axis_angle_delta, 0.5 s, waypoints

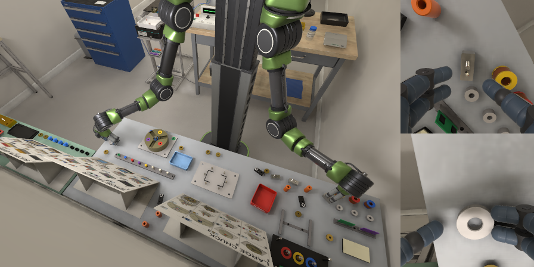R 545 -492 852, 0 1 -100, -18 98 1, 47, tips 0 -33 130, 12 31 131, -12 31 131. L 275 692 924, 0 0 -100, -85 53 0, 34, tips 0 26 146, 12 -25 146, -12 -25 146. Base. Camera 798 337 1808, -48 -32 -81, -50 86 -4

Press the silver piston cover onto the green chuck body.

right position: 0.2 -2.7 -0.4; rotation: 0.98 -0.04 -0.20 0.3; gripper: 4.8; thumb: 0.0 -0.1 0.0; index: 0.0 -0.1 0.0; middle: 0.0 0.0 0.0
left position: 0.0 0.0 0.1; rotation: 0.84 0.41 -0.35 0.4; gripper: 3.4; thumb: 0.0 0.0 0.0; index: 0.0 0.0 0.0; middle: 0.0 0.0 0.1
base: 0.0 0.0 0.0
